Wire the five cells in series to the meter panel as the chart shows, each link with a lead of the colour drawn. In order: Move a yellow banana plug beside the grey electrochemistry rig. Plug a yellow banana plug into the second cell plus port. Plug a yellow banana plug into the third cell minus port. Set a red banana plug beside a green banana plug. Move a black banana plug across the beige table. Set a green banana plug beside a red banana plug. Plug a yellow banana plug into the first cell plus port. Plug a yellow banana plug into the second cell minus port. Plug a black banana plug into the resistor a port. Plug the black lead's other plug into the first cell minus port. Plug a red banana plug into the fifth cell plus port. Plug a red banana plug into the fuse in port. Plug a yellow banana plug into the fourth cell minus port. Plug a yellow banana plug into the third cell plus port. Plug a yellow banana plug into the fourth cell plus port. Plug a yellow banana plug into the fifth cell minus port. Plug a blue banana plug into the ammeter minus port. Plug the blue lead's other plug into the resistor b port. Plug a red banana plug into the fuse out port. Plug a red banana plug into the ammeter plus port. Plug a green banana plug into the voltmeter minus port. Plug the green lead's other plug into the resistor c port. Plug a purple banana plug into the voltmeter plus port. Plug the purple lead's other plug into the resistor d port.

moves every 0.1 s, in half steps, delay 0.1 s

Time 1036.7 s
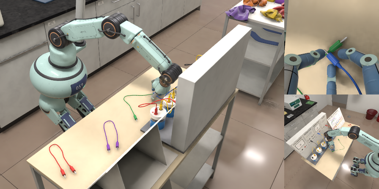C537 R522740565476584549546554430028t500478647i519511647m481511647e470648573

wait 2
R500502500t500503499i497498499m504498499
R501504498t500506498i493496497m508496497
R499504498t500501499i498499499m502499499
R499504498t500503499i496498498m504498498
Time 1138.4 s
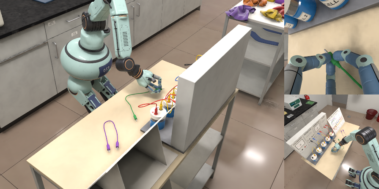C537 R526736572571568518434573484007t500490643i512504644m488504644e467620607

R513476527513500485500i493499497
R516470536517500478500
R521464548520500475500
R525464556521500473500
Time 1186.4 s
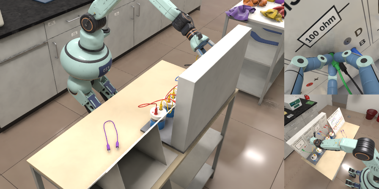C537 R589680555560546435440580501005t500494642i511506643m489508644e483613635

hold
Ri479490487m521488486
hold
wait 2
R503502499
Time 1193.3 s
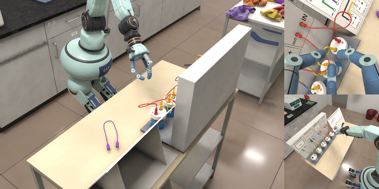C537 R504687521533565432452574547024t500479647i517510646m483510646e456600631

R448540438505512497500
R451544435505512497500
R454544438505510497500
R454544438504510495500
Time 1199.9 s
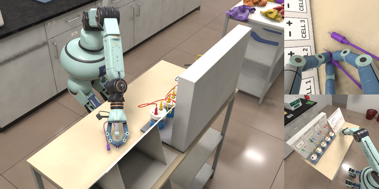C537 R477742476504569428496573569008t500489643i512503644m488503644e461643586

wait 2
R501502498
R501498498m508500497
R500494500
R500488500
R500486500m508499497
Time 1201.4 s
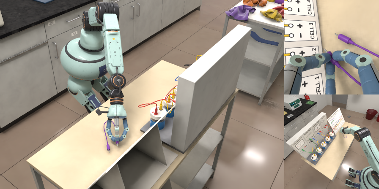C537 R477736476504569428496573569008t500489643i512504644m488504645e460639588

R501496504503496499500
R501492511505492497500
R499488516506490495500
R500490521506488494500
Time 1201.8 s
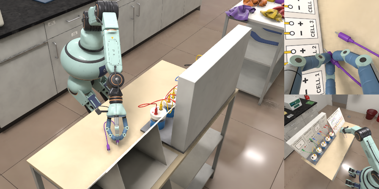C537 R477735478509570429494571570008t500489643i512504644m488504645e459636589

R500492527508484494500
R499490537507478492500
R499486544505474489500
R501486544503474490500
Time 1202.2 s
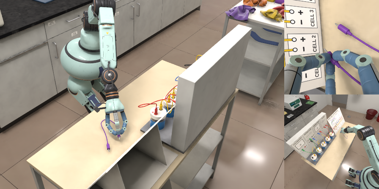C537 R478732486524572435488569572008t500489643i512504644m488504645e455630592

R503488543500472492500
R508490542498472493500
R508490540495472494500
R510490541495472494500
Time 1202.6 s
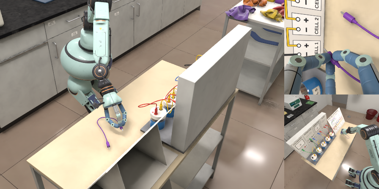C537 R480730495540570440477571567008t500489643i512504644m488504645e451625595

R508492540495472496500
R508494540493472496500
R508494540493472496500
R511492539493472496500
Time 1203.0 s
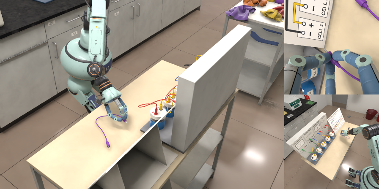C537 R482728504553565446466575557008t500489643i512504644m488504645e449623596

R515490540493472496500
R514490542491472495500
R514492542492472493500
R515492545490472493500
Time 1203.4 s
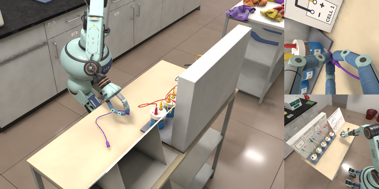C537 R486725513566560455458579544008t500490643i512504644m488504645e447621597

R519492548490474493500
R523490553492474493500
R526490556494474494500
R530492559494474494500
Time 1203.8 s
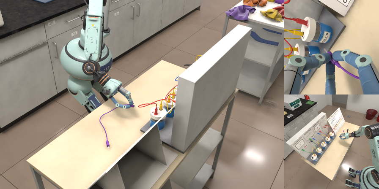C537 R491723525576554464455584530008t500490643i512504644m488504645e447619599

R530494559495476496500
R529494561497476497500
R529494561497478497500
R532496560497478497500
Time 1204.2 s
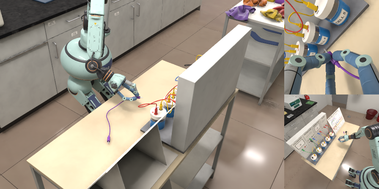C537 R498722538583551476453586519008t500490643i512504644m488504645e449617601

R534498561499478497500
R535496563499476497500
R535494563499476497500
R533494563499478497500
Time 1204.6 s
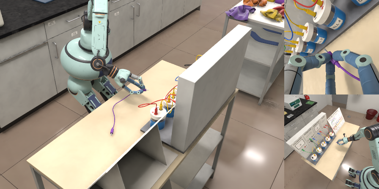C537 R505721552586549489452587509008t500490643i512504644m488504645e452616604

R534494559499480497500
R535494557499480497500
R539494556499480497500
R539494558499482497500
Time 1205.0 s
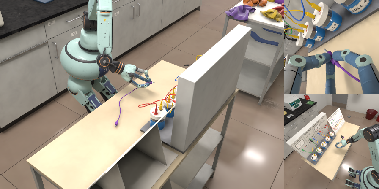C537 R513719565588548501452588501008t500490643i512504644m488504645e456614608

R539494558499482497500
R541492557499484497500
R541494557499488497500
R540494559498490499500
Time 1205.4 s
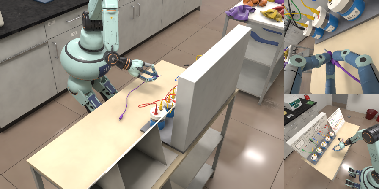C537 R522718578588546510454589495007t500490643i512504644m488504645e460612612

R542492561498490499500
R541492563499492497500
R542492561501494498500
R542490559501494498500
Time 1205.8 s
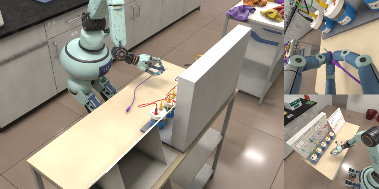C537 R531716592588546515455589491007t500490643i512504644m488504645e464610619

R543490557499494497500
R544490560498494499500
R542492559500494500500
R540492561500494500500
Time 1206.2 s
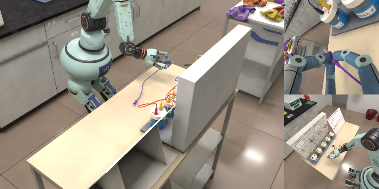C537 R541714604587545518456589488007t500490643i512504644m488504645e468607625

R538494560498494499500
R539492556498494499500
R536490547499494497500
R521492525
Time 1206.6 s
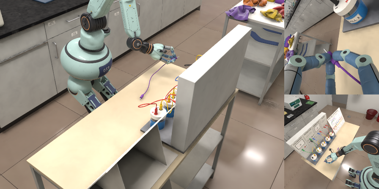C537 R549713616587545522457589485007t500490643i512504644m488504645e470606631

R506498508500498500500
hold
hold
R505496506
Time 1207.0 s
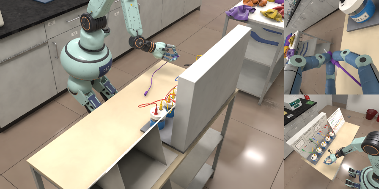C537 R550712617586545522457589485007t500490643i512504644m488504645e471606632

R512492516503500499500
R520488529
R527484540501498498500
R534478544501498498500
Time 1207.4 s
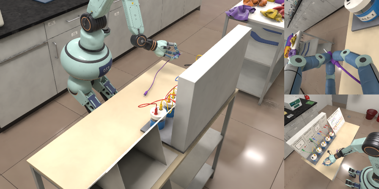C537 R554710623587544523458590486007t500490643i512504644m488504645e471605635

R538476547
R538474547499498502500
R533472548
R532466546499500504500
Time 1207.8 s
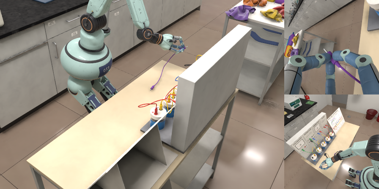C537 R562704633586545524458589485007t500490643i512503644m488504645e470602642

R534460540496502507500
R538456533493502508500
R540454525491504508500
R546454514489508509500
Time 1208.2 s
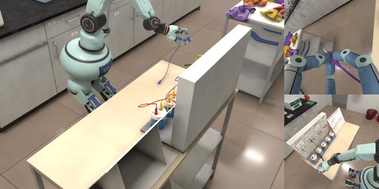C537 R570696640584550520453586482007t500490643i512503644m488504645e465598649

R548454507486510510500
R548456500484514512500
R550458495482516511500
R543464490482518509500
